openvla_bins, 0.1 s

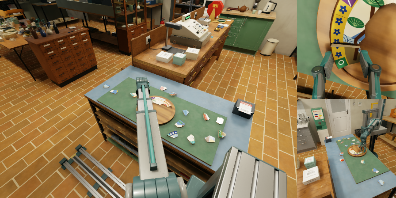R -44 60 1034, 0 74 68, 99 11 -12, 49. Base. Camera 1601, 0 -74 -68

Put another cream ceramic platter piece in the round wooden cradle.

127 128 129 128 128 128 114 128 128 128
